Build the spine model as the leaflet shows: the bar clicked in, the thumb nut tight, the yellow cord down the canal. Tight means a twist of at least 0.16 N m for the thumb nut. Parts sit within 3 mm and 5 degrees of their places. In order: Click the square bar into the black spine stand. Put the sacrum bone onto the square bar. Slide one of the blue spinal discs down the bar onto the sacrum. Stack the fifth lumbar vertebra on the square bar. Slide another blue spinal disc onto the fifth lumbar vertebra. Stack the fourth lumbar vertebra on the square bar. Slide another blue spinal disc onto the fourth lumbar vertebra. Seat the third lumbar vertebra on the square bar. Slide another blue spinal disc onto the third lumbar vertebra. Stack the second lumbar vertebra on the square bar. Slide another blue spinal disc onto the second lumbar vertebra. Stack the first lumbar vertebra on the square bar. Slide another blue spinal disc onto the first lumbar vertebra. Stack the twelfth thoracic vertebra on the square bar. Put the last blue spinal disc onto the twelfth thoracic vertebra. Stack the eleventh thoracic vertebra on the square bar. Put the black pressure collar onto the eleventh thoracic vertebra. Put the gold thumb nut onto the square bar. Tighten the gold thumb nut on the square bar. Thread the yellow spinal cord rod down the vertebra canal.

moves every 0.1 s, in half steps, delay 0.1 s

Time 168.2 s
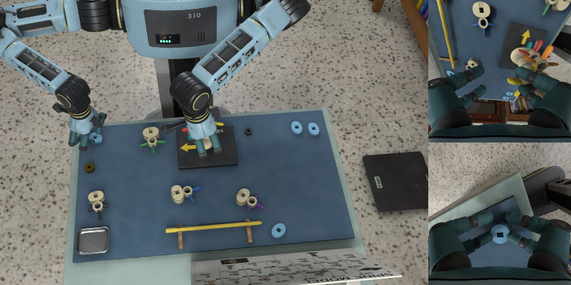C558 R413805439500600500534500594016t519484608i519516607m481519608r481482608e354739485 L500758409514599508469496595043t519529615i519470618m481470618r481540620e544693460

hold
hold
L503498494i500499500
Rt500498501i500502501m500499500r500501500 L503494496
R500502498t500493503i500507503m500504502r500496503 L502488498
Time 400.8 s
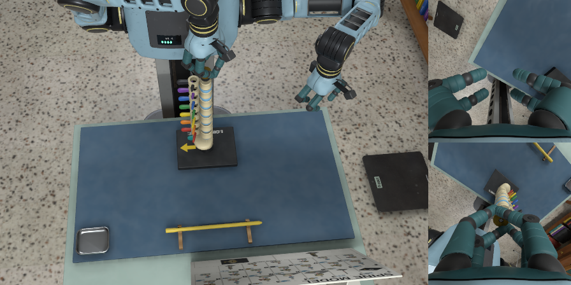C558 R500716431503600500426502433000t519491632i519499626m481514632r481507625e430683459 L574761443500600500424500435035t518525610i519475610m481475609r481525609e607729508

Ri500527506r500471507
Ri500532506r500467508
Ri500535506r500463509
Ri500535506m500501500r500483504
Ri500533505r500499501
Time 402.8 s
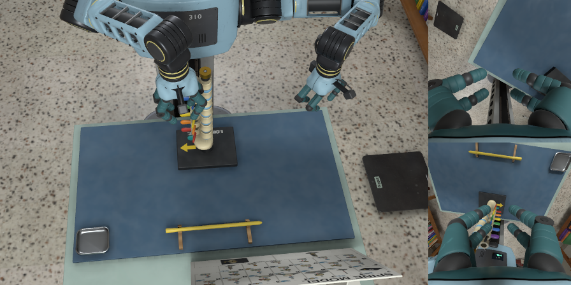C558 R487718400507600501402507482029t519478631i519523631m481522631r481478631e432690451 L574761443500600500424500435035t518525610i519475610m481475609r481525609e607729508

R456578391499586494500
R461588400497586494500
R467598413495586495500
R471610428495586495500
R475620442495586495500
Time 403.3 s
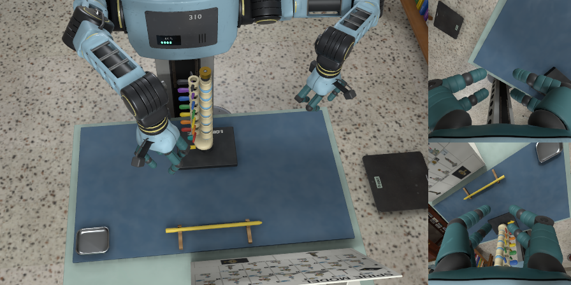C558 R478734378510599496409511540029t519478631i519523631m481522631r481478631e433700443 L574761443500600500424500435035t518525610i519475610m481475609r481525609e607729508

R478626457493586493500e453530476
R480630469493586493500e453530478
R481630479491586495500e455534478
R483634488491584495500e465538477
R485638492490580497500e475544478
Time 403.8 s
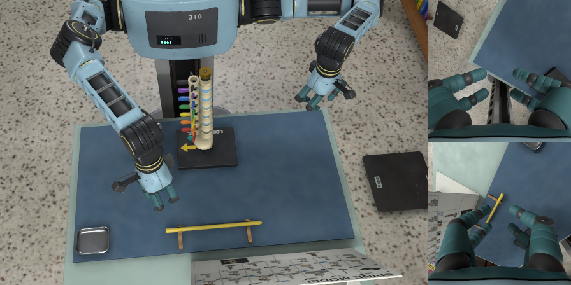C558 R474760368508599486449516584029t519478631i519523631m481522631r481478631e425706438 L574761443500600500424500435035t518525610i519475610m481475609r481525609e607729508

R486630496492566497500e483548480
R488612498494544497500e488550480
R490582501496524497500e492542483
R494546503
hold
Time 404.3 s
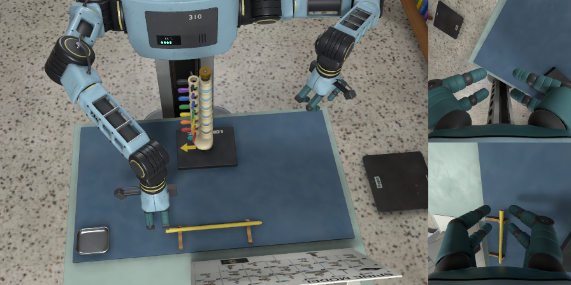C558 R472785367502598480488520597029t519478631i519523631m481522631r481478631e420715435 L574761443500600500424500435035t518525610i519475610m481475609r481525609e607729508

hold
R498500502500500500500
hold
hold
R500514500
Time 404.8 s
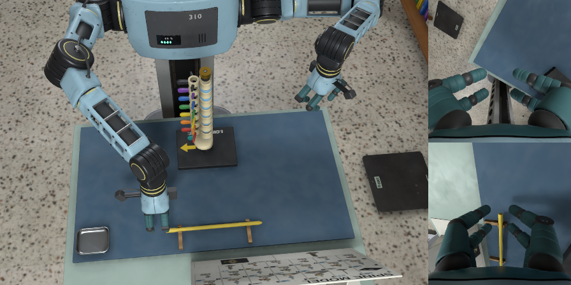C558 R471787367502598479489521597029t519478631i519523631m481522631r481478631e420716434 L574761443500600500424500435035t518525610i519475610m481475609r481525609e607729508

R502530498
R505546495
R505550493
R503546494
R500536498
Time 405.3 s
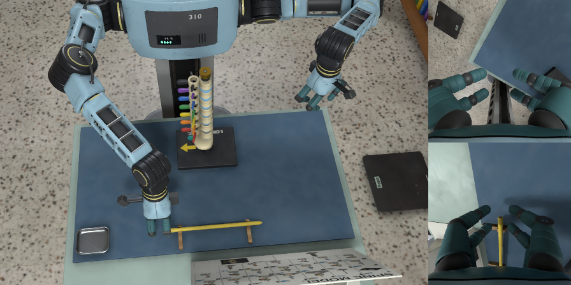C558 R472793366502598480489520597029t519478631i519523631m481522631r481478631e422720433 L574761443500600500424500435035t518525610i519475610m481475609r481525609e607729508

R498520500
hold
R498502502
hold
hold
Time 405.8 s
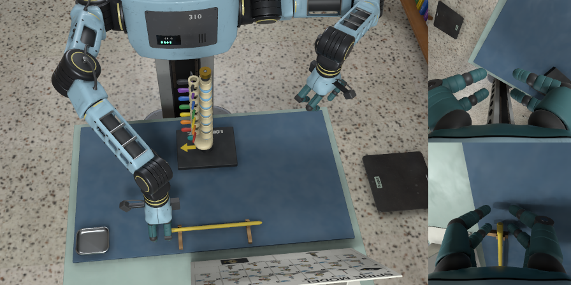C558 R472798365502598479489521597029t519478631i519523631m481522631r481478631e423723432 L574761443500600500424500435035t518525610i519475610m481475609r481525609e607729508

hold
hold
R498500502
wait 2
Rt500505500i500495500m500495500r500506500
hold
Rt500505500i500495500r500506500
Rt500506500i500495500m500495500r500506500
Rt500505500i500495500m500495500r500506500
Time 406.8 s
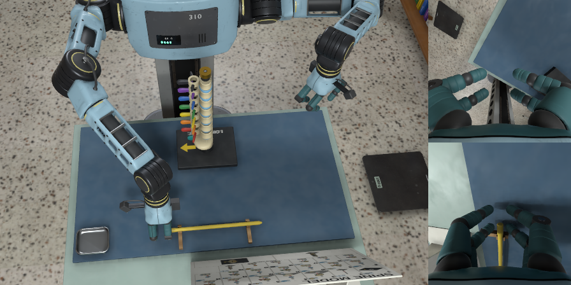C558 R472798365502598479489521597019t519483631i519518631m481518631r481483631e423723432 L574761443500600500424500435035t518525610i519475610m481475609r481525609e607729508

Rt500506500i500495500m500495500r500506500
Rt500506500i500495500m500495500r500506500
Rt500506500i500495500m500495500r500506500
Rt500506500i500495500m500500499r500501499
Rt500505500i500495500m500500499
